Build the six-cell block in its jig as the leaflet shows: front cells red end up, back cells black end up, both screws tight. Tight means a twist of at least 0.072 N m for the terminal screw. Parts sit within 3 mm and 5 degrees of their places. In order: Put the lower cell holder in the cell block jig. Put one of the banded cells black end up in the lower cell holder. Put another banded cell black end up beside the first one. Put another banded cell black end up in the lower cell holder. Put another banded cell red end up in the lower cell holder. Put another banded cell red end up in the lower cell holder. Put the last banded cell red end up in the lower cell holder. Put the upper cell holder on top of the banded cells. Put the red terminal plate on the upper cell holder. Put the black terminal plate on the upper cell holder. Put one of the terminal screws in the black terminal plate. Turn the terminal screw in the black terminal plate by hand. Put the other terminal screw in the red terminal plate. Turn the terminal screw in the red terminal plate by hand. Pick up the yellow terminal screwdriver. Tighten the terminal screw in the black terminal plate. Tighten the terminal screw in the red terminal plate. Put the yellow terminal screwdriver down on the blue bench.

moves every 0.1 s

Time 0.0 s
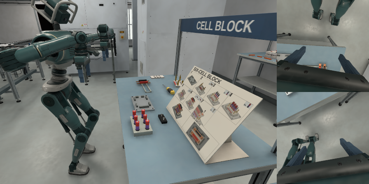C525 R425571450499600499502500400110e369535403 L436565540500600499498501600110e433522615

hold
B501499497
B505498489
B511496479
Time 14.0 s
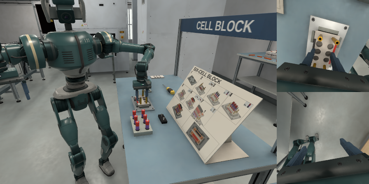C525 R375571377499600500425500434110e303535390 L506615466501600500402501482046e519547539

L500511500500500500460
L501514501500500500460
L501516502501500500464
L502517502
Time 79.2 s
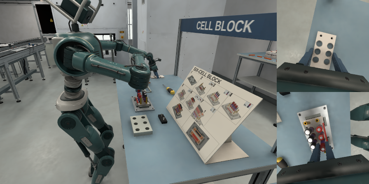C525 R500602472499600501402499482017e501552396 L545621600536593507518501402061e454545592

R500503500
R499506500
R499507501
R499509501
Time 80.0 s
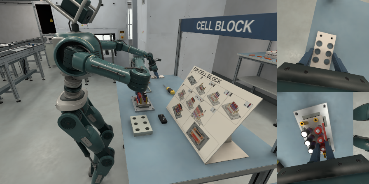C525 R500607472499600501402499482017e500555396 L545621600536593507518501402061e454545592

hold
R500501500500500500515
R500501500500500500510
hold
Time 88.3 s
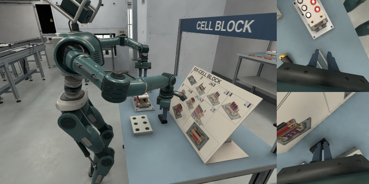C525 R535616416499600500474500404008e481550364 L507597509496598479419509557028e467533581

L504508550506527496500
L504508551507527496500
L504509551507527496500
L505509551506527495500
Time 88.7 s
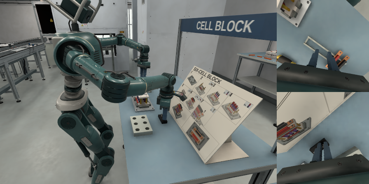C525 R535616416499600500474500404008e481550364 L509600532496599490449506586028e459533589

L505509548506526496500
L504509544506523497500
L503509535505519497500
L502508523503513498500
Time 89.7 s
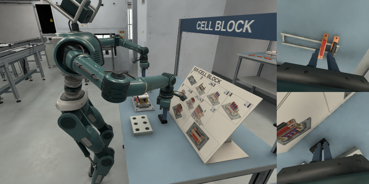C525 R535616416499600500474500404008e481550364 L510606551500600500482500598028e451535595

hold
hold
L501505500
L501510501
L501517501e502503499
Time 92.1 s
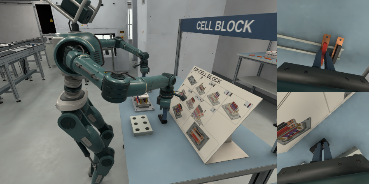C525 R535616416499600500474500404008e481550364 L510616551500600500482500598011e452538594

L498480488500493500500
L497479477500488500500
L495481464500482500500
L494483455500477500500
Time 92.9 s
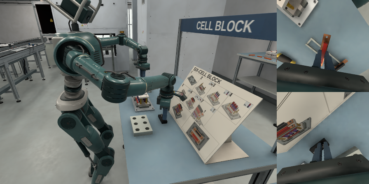C525 R535616416499600500474500404008e481550364 L508600522500600500436501576011e465531582

L494485450500474500500
L494485450499474500500
L494488450499473500500
L494492450500473500500
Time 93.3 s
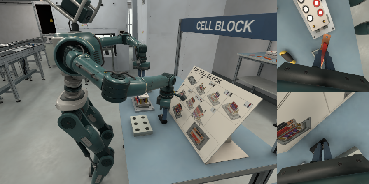C525 R535616416499600500474500404008e481550364 L506594501501600500411501546011e475529567

L494495450500473500500e517493458
L494497449500473500500
L493500452500474500500
L494502455499476499500
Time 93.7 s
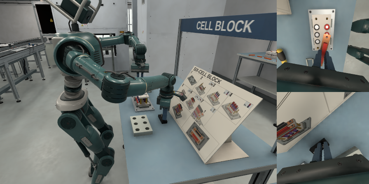C525 R535616416499600500474500404008e481550364 L503592476500600501400500502011e482527548

L495505466499482499500
L497508478500489500500
L499510489500494500500
L500511497
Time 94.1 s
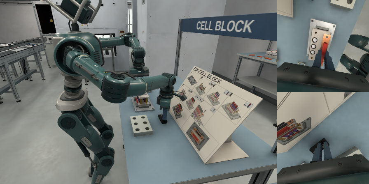C525 R535616416499600500474500404008e481550364 L501595466500600501402500482011e484529538

L500509500
L500505500
L500502500
hold
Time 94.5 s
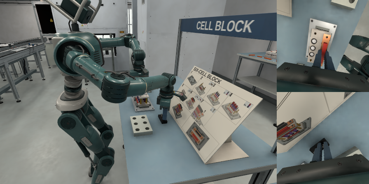C525 R535616416499600500474500404008e481550364 L501598466501600500402501482011e484530538

hold
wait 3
L501500499
L501501498
L500503498
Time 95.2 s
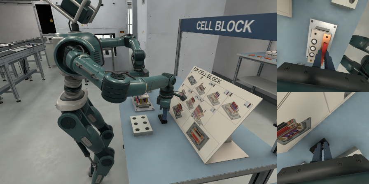C525 R535616416499600500474500404008e481550364 L502598465501600500402501482011e484530537

L500504499
L500505500
L500504500
L500503499
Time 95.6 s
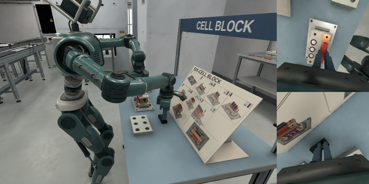C525 R535616416499600500474500404008e481550364 L502600465501600501402501482011e484531537

L500502499
hold
hold
hold
L500500500499500500514
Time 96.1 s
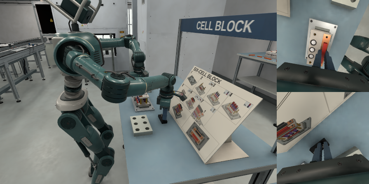C525 R535616416499600500474500404008e481550364 L502601465501600501402501482011e484531537

L500500500499500500509
hold
hold
L500499500
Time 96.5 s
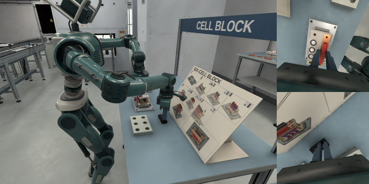C525 R535616416499600500474500404008e481550364 L502601465501600500402501482020e484532537

L500496500
L500492501
L501487502
L501485508500504500508
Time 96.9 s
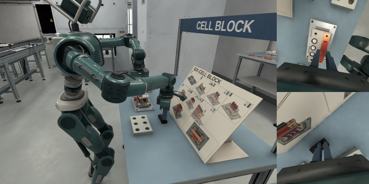C525 R535616416499600500474500404008e481550364 L502597465501600500402501482020e484530538

L501487518500509500500
L502491531500514500500
L504495542500519500500
L505499549500523500500
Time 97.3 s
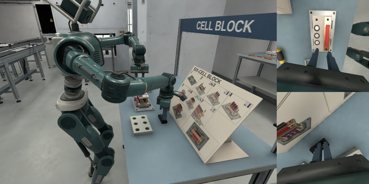C525 R535616416499600500474500404008e481550364 L503593480501600499400501507028e482528550

L504503551501524500500
L504505552501524500500
L504506552500524500500
L504507552500524501500
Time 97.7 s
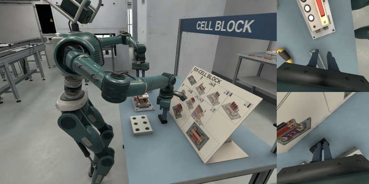C525 R535616416499600500474500404008e481550364 L504595503501600499409501542028e474529570

L504508552501524501500e476502537
L505508551501524500500e476500532
L505507551500524500500
L504507551500524500500
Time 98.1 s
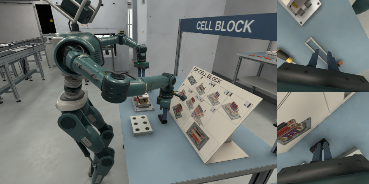C525 R535616416499600500474500404008e481550364 L506598523500600499427501569028e463530585

L503507551501524500500
L504507552501524500500
L504507552500524500500
L504507549500523500500
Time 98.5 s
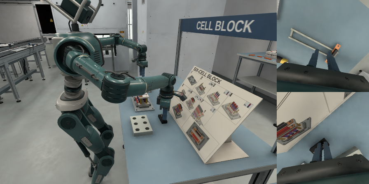C525 R535616416499600500474500404008e481550364 L507602548500600499460501592028e451533595

L505507545501521500500
L504508536501517500500
L502508523500511500500
L501506512500506500500
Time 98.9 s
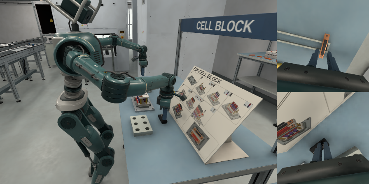C525 R535616416499600500474500404008e481550364 L508605562500600499481501598028e444535599

L501504504
L501503501
hold
hold
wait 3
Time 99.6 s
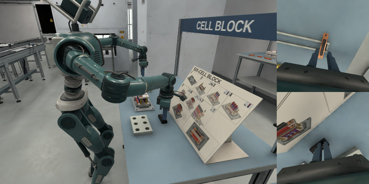C525 R535616416499600500474500404008e481550364 L508606562500600499482501598028e444535600

L500504499e501497499
L501510499
L501517500
L500523500
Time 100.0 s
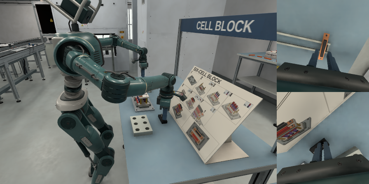C525 R535616416500600500474500404008e481550364 L508609562500600499482501598028e445536599

L499523500
L500518500
L501511500
L500505500
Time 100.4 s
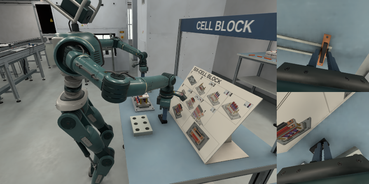C525 R535616416499600500474500404008e481550364 L508618562500600499482501598028e446539598

hold
L500500500
L500500500500500500472
hold
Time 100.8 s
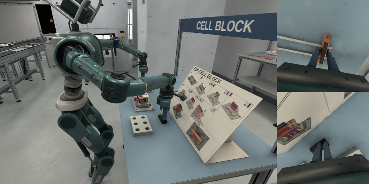C525 R535616416499600500474500404008e481550364 L508618562500600499482501598028e446539598

L500500500
hold
hold
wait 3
L500497500
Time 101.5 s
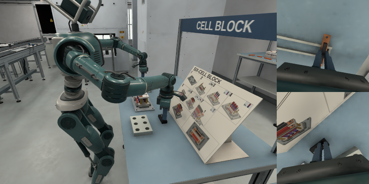C525 R535616416499600500474500404008e481550364 L508618562500600499482501598011e446539598

L500493500
L500487499500499500500
L500482497500498500500
L500480489500494500500
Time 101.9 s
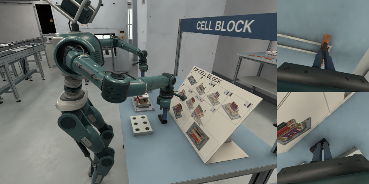C525 R535616416499600500474500404008e481550364 L508614562500600499481501598011e446537599

L500480478500490500500
L501482465500485500500
L501484456500480500500
L500485451500477501500e525492482
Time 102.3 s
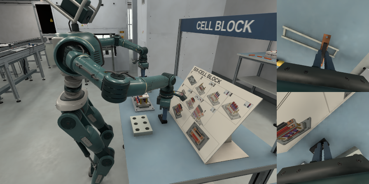C525 R535616416499600500474500404008e481550364 L509606550500600499464501593011e451535595

L500485450500477500500e526491479
L500486450500477500500e526490476
Re501501500 L500486450500476500500e526493474
L500485450500476500500e526493471
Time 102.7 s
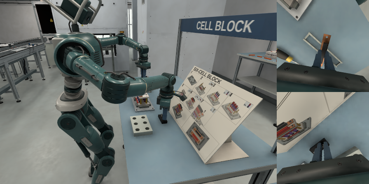C525 R535616416500600500474500404008e481550364 L509600528500600500434500575011e463531584

R500500500500500500500 L500486450499477500500
L500488450499477500500
L500489450500476500500
L500491450500476500500
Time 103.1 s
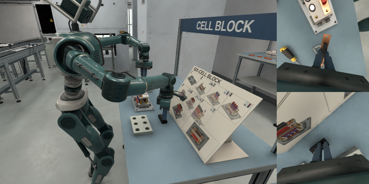C525 R535616416499600500474500404008e482549364 L510594506500600500412500547011e474528570

L501494450500476499500
L500497449499476499500
L500499449499476500500
L500500452500477500500
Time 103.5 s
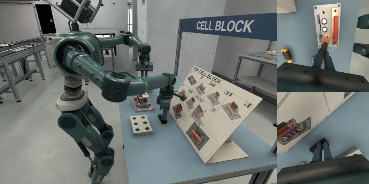C525 R535616416499600500474500404008e482549364 L510592482500600500400500508011e482528551

L501502457500479500500e507497460
L501505468499485499500e504500471
L500508480499490499500
L500511490
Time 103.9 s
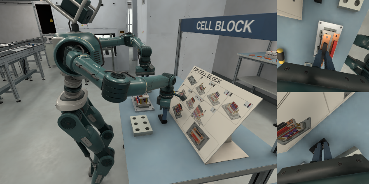C525 R535616416499600500474500404008e481549364 L511594467501600500401501483011e484528538

L500511497500499500500
L500508500
L500505500
hold
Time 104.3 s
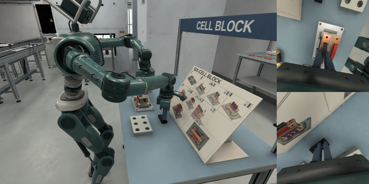C525 R535616416499600500474500404008e481549364 L511598467501600500402501482011e484530537

hold
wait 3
L501501500
L501502501500499500500
L500504501
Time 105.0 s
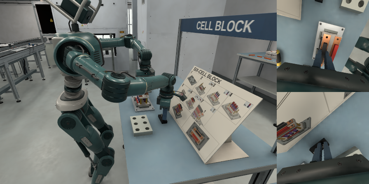C525 R535616416499600500474500404008e482549364 L511598467501600500402501482011e484531536

L499505501
L499506500
L500505500
L500504500
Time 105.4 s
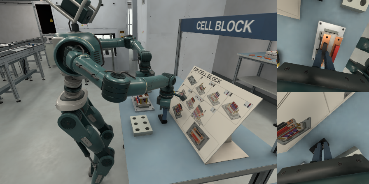C525 R535616416499600500474500404008e482549364 L511601467501600500402501481011e484532537

L500503500
hold
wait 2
L500501500500500500515
L500501500500500500509
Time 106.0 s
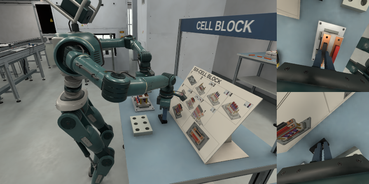C525 R535616416499600500474500404008e482549364 L511601467501600500402501482013e484532536

hold
hold
R500498500 L500498500
R500495500 L500495500
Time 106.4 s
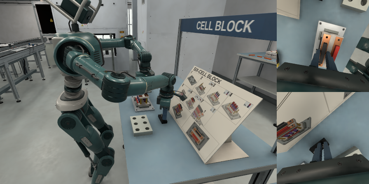C525 R535616416499600500474500404008e481549364 L511601467501600500402501482020e484532536

R500489501 L500491501
R499482502 L499486503
R497478506 L497482509
R493476513 L494481519
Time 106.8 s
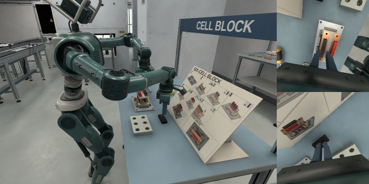C525 R534609418500600500474500404008e482547363 L510595469501600500402501482020e484529539

R488476522 L491482531
R483477532 L488484541
R479478538 L486485547
R478478540 L486485550
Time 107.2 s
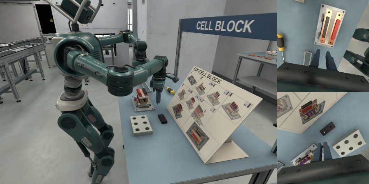C525 R526598433500600500474500404008e485545367 L504587488501600500402501482020e479524556

R478479540 L485485550
R478481541 L485486550
R479485538e518494523 L485486550e471492544
R481491533 L485486550e467492542
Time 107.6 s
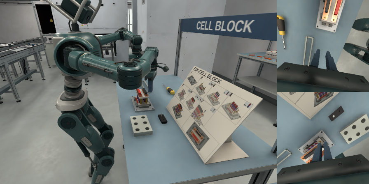C525 R516590449500600499474499404008e493543376 L497581510501600499402501482020e468521577

R486499524 L485487548
R492507514 L485488544
R497511506 L488490535
R499513502 L493493524
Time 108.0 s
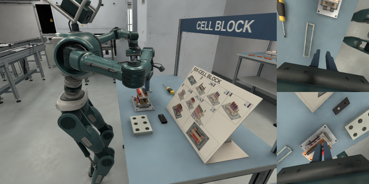C525 R513593455499600500474500404008e496544381 L491576527501600499402501482020e453520592

R500511500 L497496513
R500507500 L499499505
R501504500 L500500501
hold
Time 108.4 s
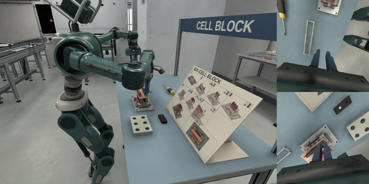C525 R513596455499600500474500404008e496546381 L491575529501600500402501482020e450521594

R500500500
L500500500
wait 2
R500500499
R500502499
R500504499
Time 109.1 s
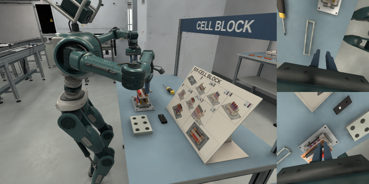C525 R513596455499600500474500404008e496546381 L491575529501600500402501482020e451521594

R500506499
R500508499
R500509499
R500507500
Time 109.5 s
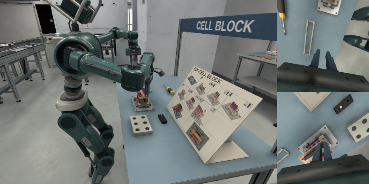C525 R513599454499600500474500404008e495548381 L491575529501600500402501482020e451521594

R500505500
hold
R500501500
hold
hold
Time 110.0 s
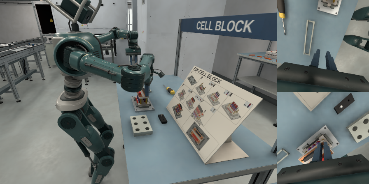C525 R513600454499600500474500404008e495548381 L491575529501600500402501482020e451521594

R500501500500514500500
R500501499500531500500
R499501499500544500500
R499501499500553500500
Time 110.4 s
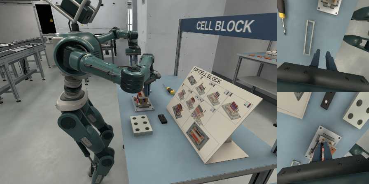C525 R513600454499600500430500428008e495549381 L491575529501600500402501482020e451521594

R499501499500557500500
R498501499500558500500
R498501500500559500500e499502499
R498501500500558500500
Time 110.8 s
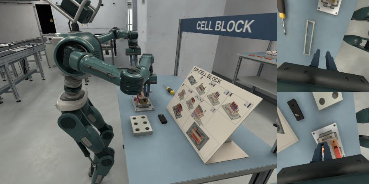C525 R512600453500600501400499507008e494551380 L491575529501600500402501482020e451520594

R498501501500558500500
R498501501500557500500
R499501501500548500500
R499501501500534500514
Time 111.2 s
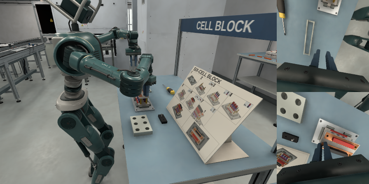C525 R511600453500600501433500574008e494553381 L491575529501600500402501482020e451520594

R500501500500506500504
R501501499500478500500
R501500499500457500500
R502499499500447500500
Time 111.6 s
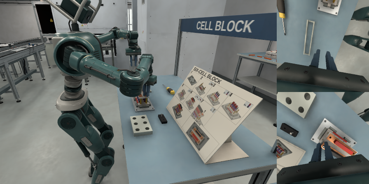C525 R512601453500600501410500543012e494552380 L491575529501600500402501482020e451520594

R502500499500443500500
R502500499500441500500
R502500500500441500500e501492498
R502500501500442500500
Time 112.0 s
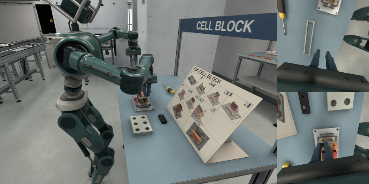C525 R513601453500600500409500458012e494550380 L491575529501600500402501482020e451520594

R503499502500442500500
R502500502500443500500
R501500502500451500500
R500500502500465500488
